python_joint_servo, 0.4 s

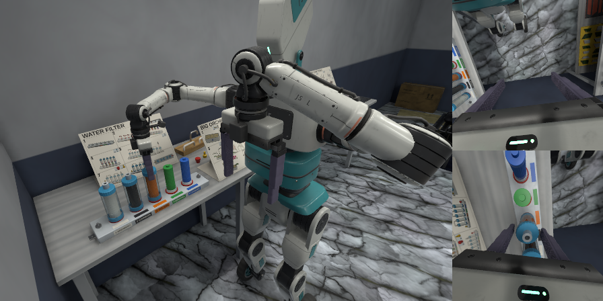R joints 94 69 -94 105 -89 89 -128, 435 -362 972, 0 0 -100, 28 96 0, 71. L joints 110 38 -74 100 112 -114 69, 406 170 1186, 0 0 -100, 0 100 0, 128. Torso joints 400. Base. Camera 737 473 1516, -58 -66 -48, -75 67 -2
right.servo_j([1.642, 1.198, -1.639, 1.829, -1.546, 1.561, -2.230])
right.gripper.move(0.071)
left.servo_j([1.918, 0.660, -1.299, 1.738, 1.952, -1.985, 1.197])
left.gripper.move(0.128)
torso.move(0.400)
base.move(0.000, 0.000, 0.000)

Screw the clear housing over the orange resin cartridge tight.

right.servo_j([1.618, 1.199, -1.609, 1.828, -1.551, 1.571, -2.887])
